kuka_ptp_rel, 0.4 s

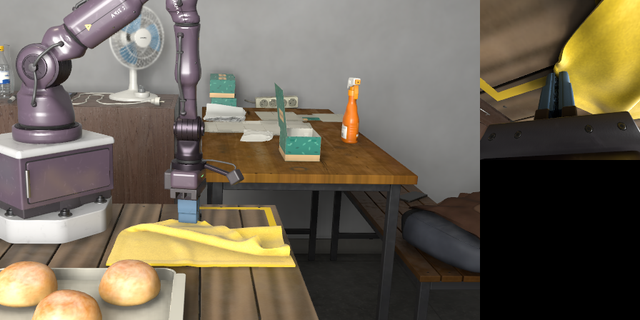R joints -35 48 10 131 -84 8 94, 192 196 16, 1 0 -100, 55 -84 0, 3. Camera 1025 -605 417, -64 73 -24, 75 66 3

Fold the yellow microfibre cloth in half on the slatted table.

PTP_REL {A1 3.79, A2 -0.75, A3 3.64, A4 0.30, A5 5.33, A6 2.65, A7 -6.55}
GRIP(3.5)
